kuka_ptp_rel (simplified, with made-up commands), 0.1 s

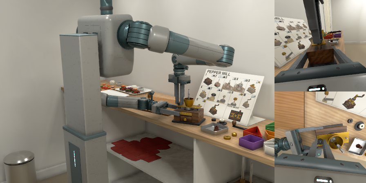R joints 73 27 -95 115 70 -85 82, 488 -70 114, 0 0 -100, 13 -99 0, 23. L joints 7 23 -46 97 109 -21 91, 492 -78 58, 40 -91 -9, -92 -40 0, 100. Torso joints 879. Base. Camera -842 -1400 607, 59 78 -22, 79 -61 -3

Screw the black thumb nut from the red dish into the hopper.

R: PTP_REL {A1 -1.25, A2 0.02, A3 1.48, A4 0.11, A5 -0.79, A6 -1.28, A7 11.02}
R: GRIP(10.0)
L: PTP_REL {A1 -0.03, A2 -0.03, A3 0.04, A4 -0.04, A5 0.03, A6 -0.04, A7 -0.07}
L: GRIP(89.9)
